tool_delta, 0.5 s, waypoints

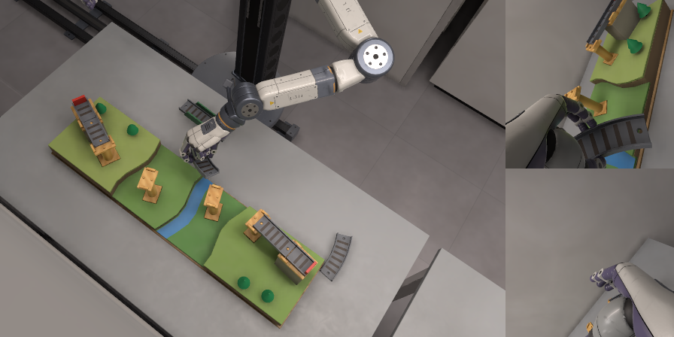R -281 861 849, 40 4 -92, -90 22 -38, 96, tips 15 -12 123, 21 106 124, 4 106 125, -13 107 122, -28 104 102. L -53 1134 546, -5 96 -27, 96 12 25, 39, tips 15 -20 124, 23 -74 125, 6 -74 125, -10 -43 56, -22 -42 51. Base. Camera 2033, 7 91 41, 100 -8 0

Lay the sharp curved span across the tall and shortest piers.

R500500500 L500344464497534444485t501488498i500507499m500504499r500500500l501501501 B500500500
